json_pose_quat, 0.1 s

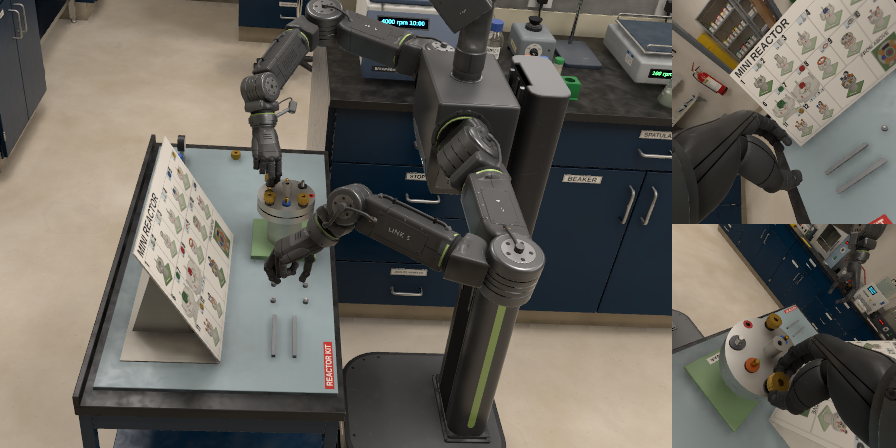R 451 -35 169, 2 -2 -100, -23 97 -3, 19, tips 12 21 104, 21 53 105, 5 53 105, -8 34 50, -18 33 45. L 408 371 207, 0 0 -100, -100 0 0, 33, tips 12 -17 104, 20 -62 106, 5 -62 105, -8 -34 55, -18 -33 50. Base. Camera 452 1534 1146, -8 -82 -57, -100 4 8
{"right": {"position": [0.451, -0.035, 0.169], "rotation": [0.006, -0.117, 0.993, -0.013], "gripper": 0.019, "thumb": [0.012, 0.021, 0.104], "index": [0.021, 0.053, 0.105], "middle": [0.005, 0.053, 0.105], "ring": [-0.008, 0.034, 0.050], "little": [-0.018, 0.033, 0.045]}, "left": {"position": [0.408, 0.371, 0.207], "rotation": [0.000, -0.707, 0.707, 0.000], "gripper": 0.033, "thumb": [0.012, -0.017, 0.104], "index": [0.020, -0.062, 0.106], "middle": [0.005, -0.062, 0.105], "ring": [-0.008, -0.034, 0.055], "little": [-0.018, -0.033, 0.050]}, "base": [0.000, 0.000, 0.000]}

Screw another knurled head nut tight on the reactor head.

{"right": {"position": [0.451, -0.034, 0.169], "rotation": [0.006, 0.148, 0.989, -0.002], "gripper": 0.004, "thumb": [0.015, 0.039, 0.099], "index": [0.019, 0.044, 0.102], "middle": [0.005, 0.045, 0.102], "ring": [-0.008, 0.034, 0.049], "little": [-0.018, 0.033, 0.044]}, "left": {"position": [0.408, 0.372, 0.206], "gripper": 0.032, "thumb": [0.012, -0.016, 0.104]}}
